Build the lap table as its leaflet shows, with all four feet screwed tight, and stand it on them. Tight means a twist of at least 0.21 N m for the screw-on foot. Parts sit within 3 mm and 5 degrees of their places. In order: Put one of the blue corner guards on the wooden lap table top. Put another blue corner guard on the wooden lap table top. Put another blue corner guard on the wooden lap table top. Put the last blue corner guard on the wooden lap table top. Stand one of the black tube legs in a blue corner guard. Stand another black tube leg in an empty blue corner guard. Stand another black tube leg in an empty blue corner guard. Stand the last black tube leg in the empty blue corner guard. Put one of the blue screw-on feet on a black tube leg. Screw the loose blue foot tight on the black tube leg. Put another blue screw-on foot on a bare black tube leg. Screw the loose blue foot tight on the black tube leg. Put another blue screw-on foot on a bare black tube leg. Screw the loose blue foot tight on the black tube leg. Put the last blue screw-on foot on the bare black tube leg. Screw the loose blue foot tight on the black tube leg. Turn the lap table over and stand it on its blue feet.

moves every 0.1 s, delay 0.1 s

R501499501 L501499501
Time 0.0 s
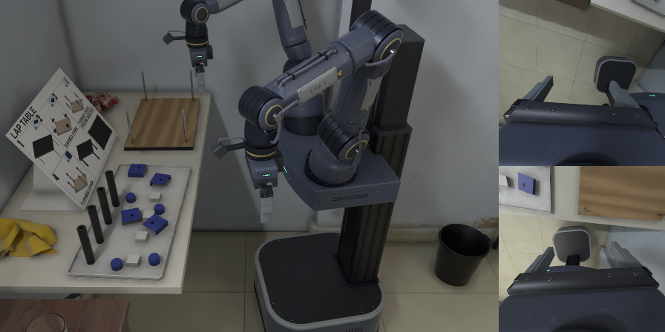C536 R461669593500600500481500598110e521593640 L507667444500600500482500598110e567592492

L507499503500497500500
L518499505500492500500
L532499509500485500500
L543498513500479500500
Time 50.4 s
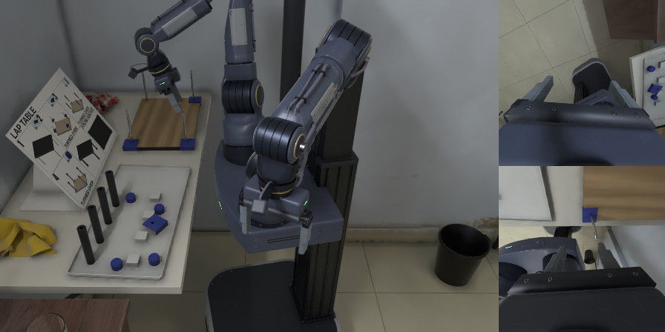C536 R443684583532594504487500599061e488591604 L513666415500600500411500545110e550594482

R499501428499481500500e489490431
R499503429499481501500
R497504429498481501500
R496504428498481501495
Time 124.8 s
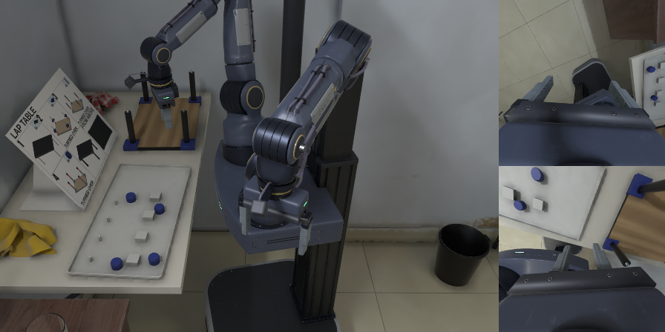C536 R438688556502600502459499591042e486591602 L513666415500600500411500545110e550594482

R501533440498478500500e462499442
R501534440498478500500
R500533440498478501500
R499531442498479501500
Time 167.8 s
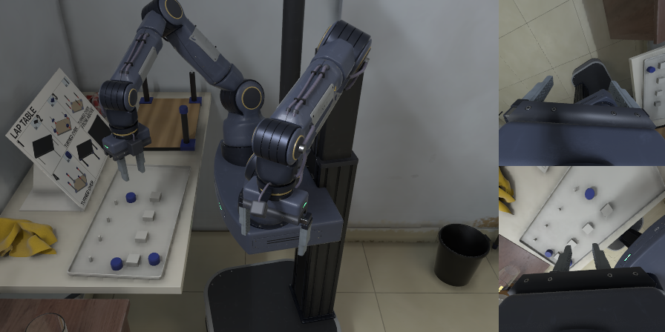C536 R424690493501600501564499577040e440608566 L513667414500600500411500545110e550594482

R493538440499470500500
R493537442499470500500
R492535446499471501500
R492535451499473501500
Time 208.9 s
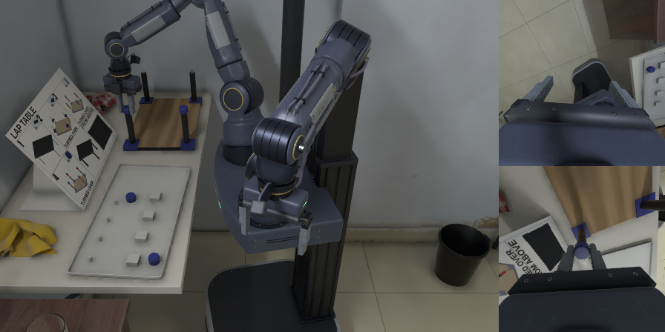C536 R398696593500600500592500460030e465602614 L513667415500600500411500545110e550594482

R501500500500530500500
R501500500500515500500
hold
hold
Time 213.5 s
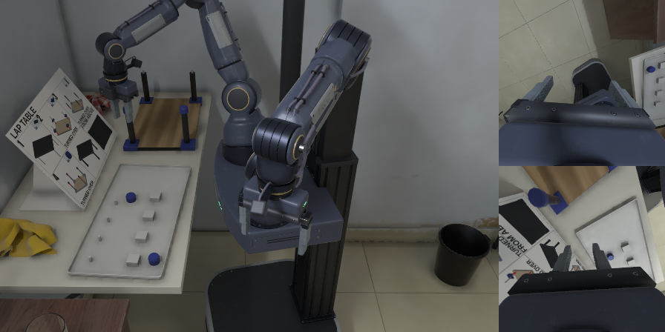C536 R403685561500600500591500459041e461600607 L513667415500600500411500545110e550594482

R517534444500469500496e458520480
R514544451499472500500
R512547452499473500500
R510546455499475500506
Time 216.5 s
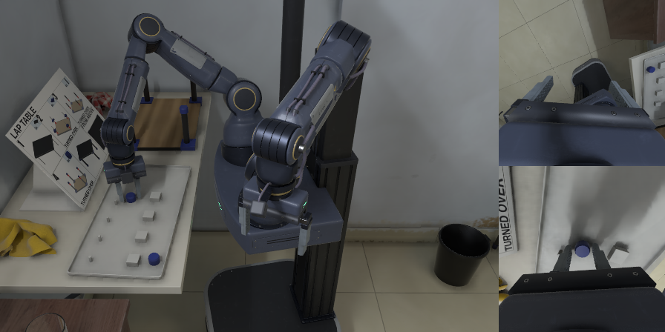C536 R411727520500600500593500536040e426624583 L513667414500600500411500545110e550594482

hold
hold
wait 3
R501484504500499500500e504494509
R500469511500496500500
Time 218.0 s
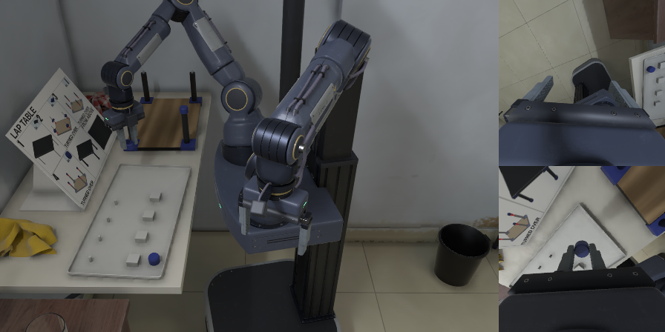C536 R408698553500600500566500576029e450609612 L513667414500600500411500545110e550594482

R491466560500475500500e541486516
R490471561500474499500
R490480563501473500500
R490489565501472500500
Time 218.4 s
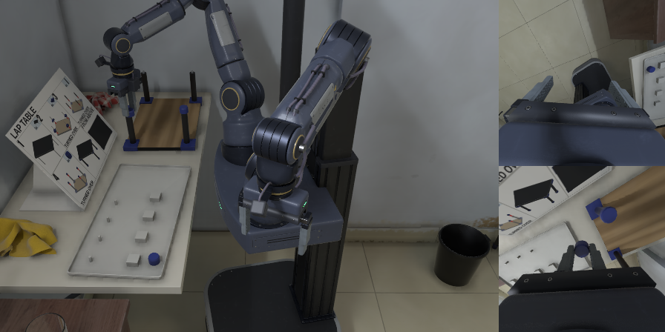C536 R405684578500600499535501594029e468603619 L513666415500600500411500545110e550594482

R490495567501471500500e515502511
R489498568501471500500e509508515
R489500569500471500500e505511518
R490501569500471500500e502514520
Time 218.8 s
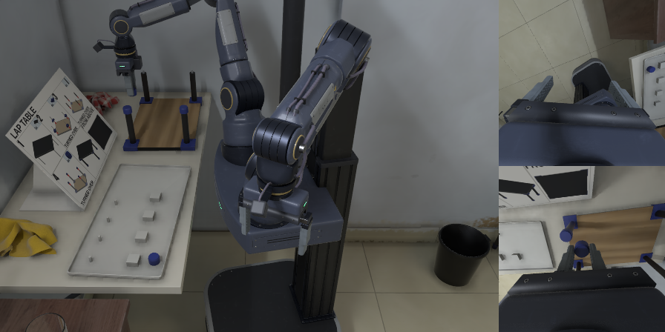C536 R402681606500600500496500600029e476603623 L513667415500600500411500545110e550594482

R491501567501471501500e500517522
R491501569501470501500
R491501568501471500500
R490503566501471500500
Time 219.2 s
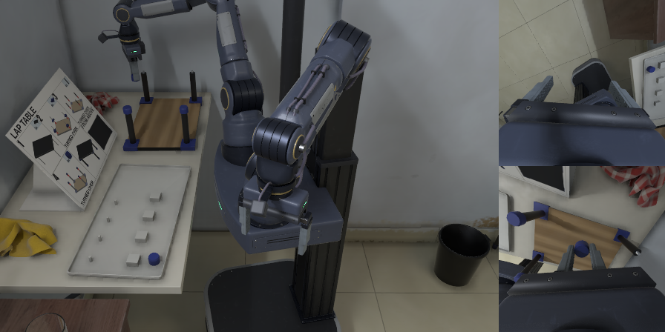C536 R399682634500600499456500590029e476610632 L513666415500600500411500545110e550594482

R490503564501472500500
R491503560501474500500e486531521
R494507543501482500500
R496511526500489501500
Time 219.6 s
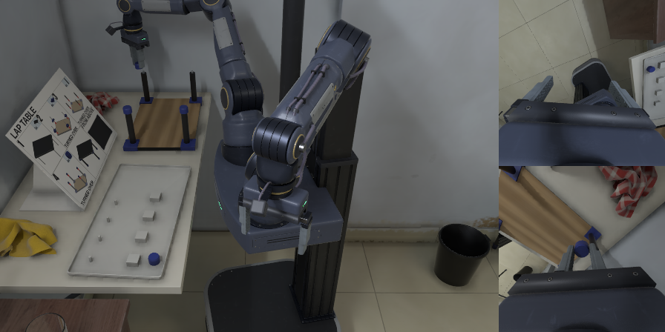C536 R397683661500600500425500566029e472622641 L513666415500600500411500545110e550594482

R497507510501494501500
R499502502
hold
hold
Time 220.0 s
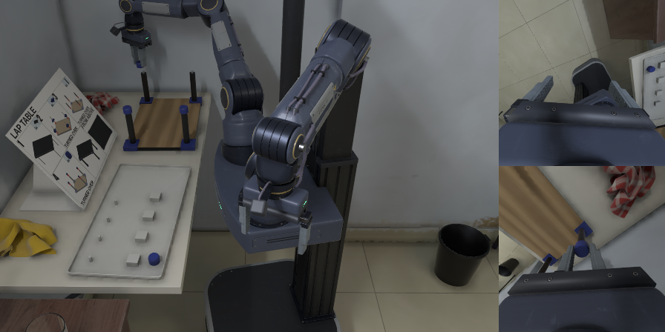C536 R396686668500600500419500558029e470626644 L513666415500600500411500545110e550594482

hold
hold
R500498498
R500498497
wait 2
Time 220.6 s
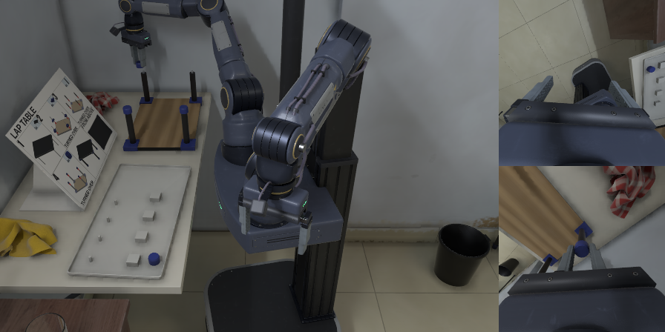C536 R396686668500600500419499558029e470626644 L513666415500600500411500545110e550594482

hold
R504502504
R507506507
R507509507
R504508503
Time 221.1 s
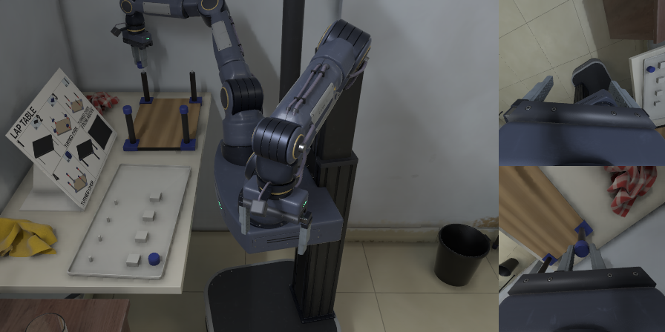C536 R397687669499600500419499558029e471626644 L513666415500600500411500545110e550594482

R502505500
hold
hold
hold
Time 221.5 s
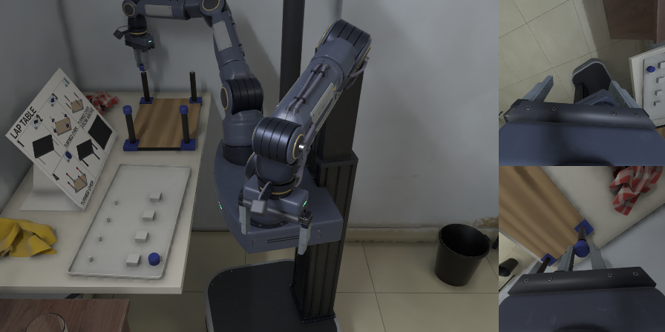C536 R398690670499600500419499558029e472627645 L513666415500600500411500545110e550594482

R500501500
R499502499
hold
hold
hold
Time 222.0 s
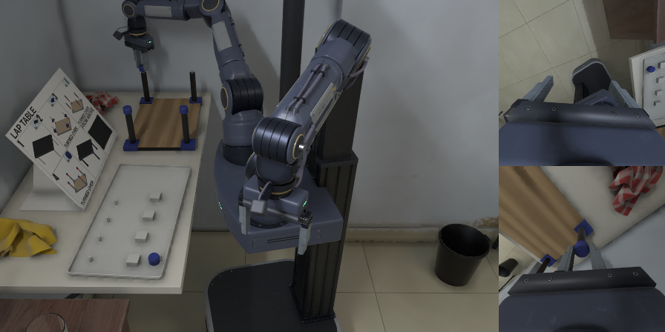C536 R397691670499600500419499558029e471627645 L513666415500600500411500545110e550594482

R501501500
R501503499
R501505499
R501504499
R500502499
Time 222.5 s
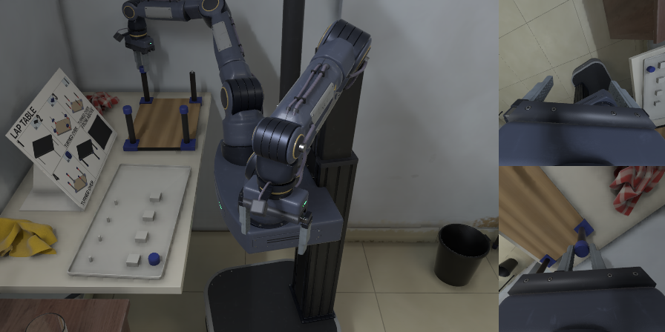C536 R398692670500600500419500558029e471628645 L513666415500600500411500545110e550594482

hold
hold
R501502499499523500500
R501502499499545500500e498497497
R500502499500557500500
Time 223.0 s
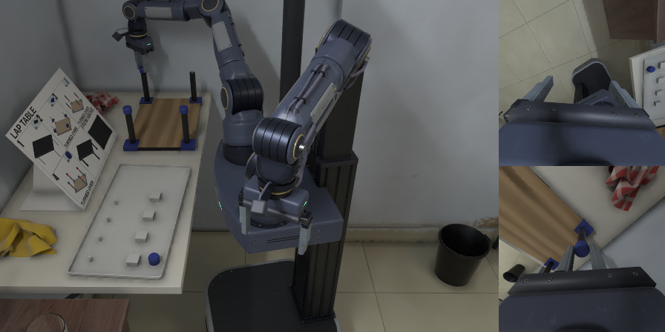C536 R398692670499600500432500573029e471627645 L513666415500600500411500545110e550594482

R500502499500557500500
R501502499500557500500e497494495
R501502499500558500500
R501502499499557500500
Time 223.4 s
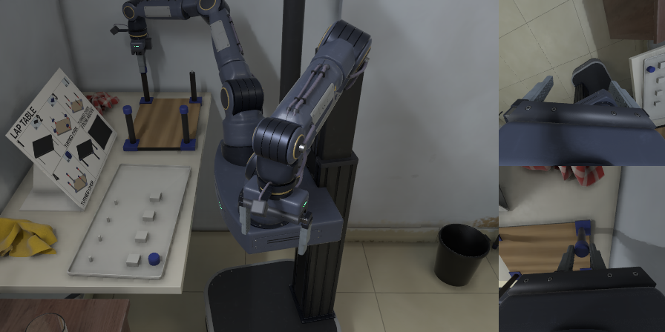C536 R397692670500600501506500600029e470624642 L513666415500600500411500545110e550594482

R501502499499557500500
R501502499499558500500e497495495
R501502499500557499500
R501501499499559500500
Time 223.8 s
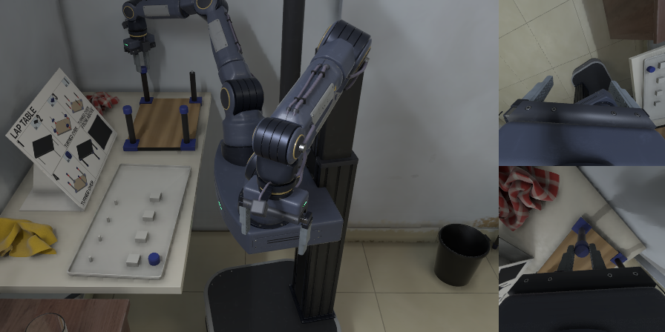C536 R397692670500600500576500565029e469622640 L513666415500600500411500545110e550594482

R501501499499558500500e497495495
R501501499500557500500
R501501499500558500500
R501502499500558500500e496497495
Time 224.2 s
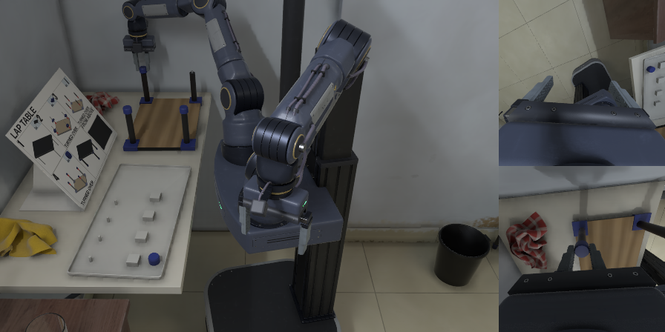C536 R397692670500600500599500489029e467619637 L513666415500600500411500545110e550594482

R501502499499557500500
R501502499499558500500
R501502500500558500500
R501502500500559499500e495497495
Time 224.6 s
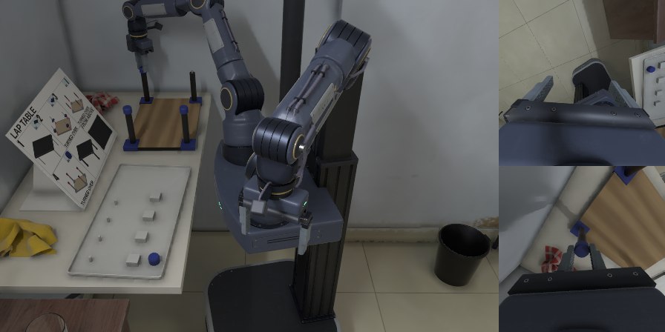C536 R397692671500600500562500422029e465618635 L513666415500600500411500545110e550594482

R501502499500556499500
R501501499500543500500
R501501499500528500514
R501501500500515500508
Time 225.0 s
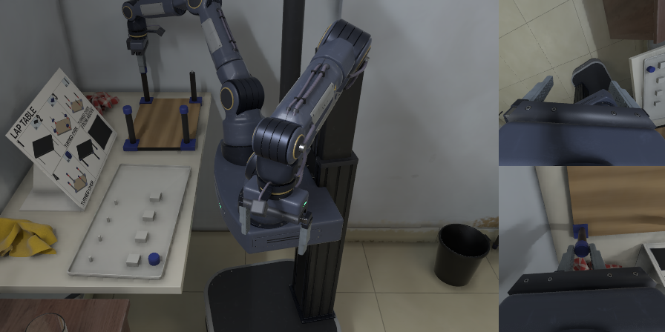C536 R397692671500600500498500400029e464616632 L513666415500600500411500545110e550594482

hold
hold
hold
hold
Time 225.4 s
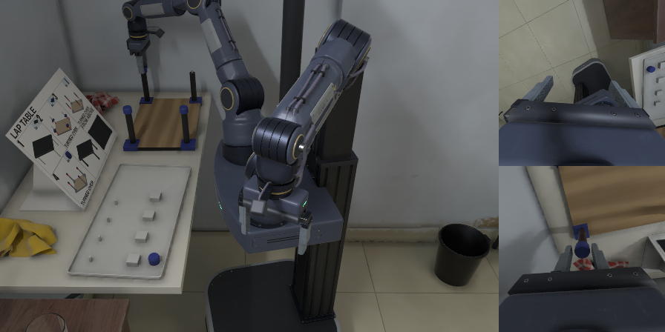C536 R397693671500600500490500400037e463616632 L513666415500600500411500545110e550594482

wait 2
R500500499500477500500
R500500499500455500500e503505507
R501500499500444500500
R501500500500442500500
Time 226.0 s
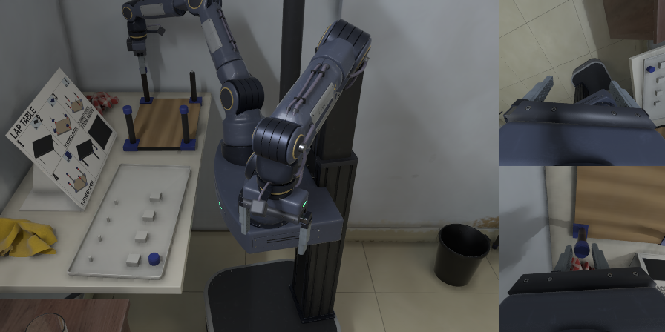C536 R397693671500600500530500404037e464616633 L513666415500600500411500545110e550594482

R501500499500442500500
R501500499500443500500e504506508
R501500499500442500500
R501501500500442500500
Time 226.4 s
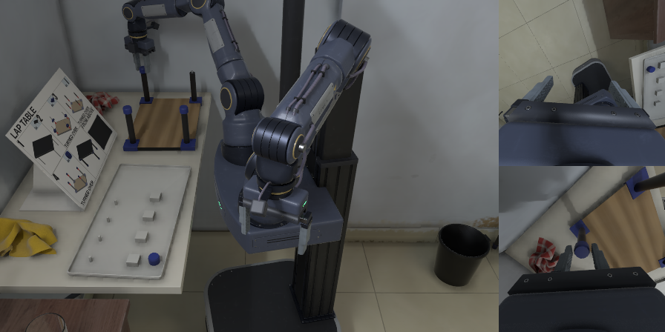C536 R397693670500600500590500456037e466618636 L513666415500600500411500545110e550594482

R500500499500442500500e504507508
R500500499500443500500
R501500500500443500500
R501500499500443500500
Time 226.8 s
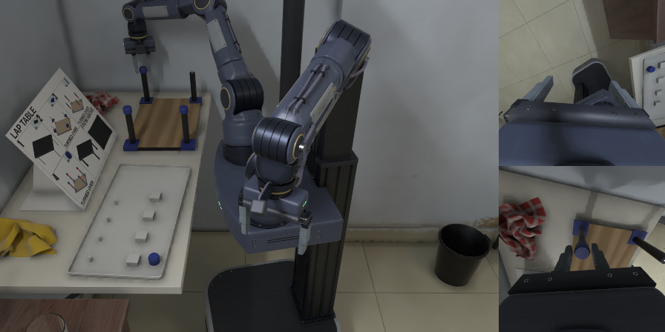C536 R397694670500600500593500537037e468621639 L513666415500600500411500545110e550594482

R501499499500443500500e504507507
R501500499500443500500
R501500500500442500500
R501500500500443500500e504507507
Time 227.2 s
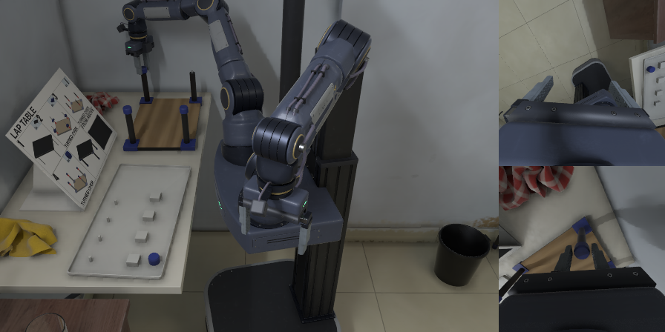C536 R397694670500600500537500593037e469624641 L513666415500600500411500545110e550594482

R501500499500443500500
R501500499500443500500
R500499499500441501500e503508506
R500499499500444501500
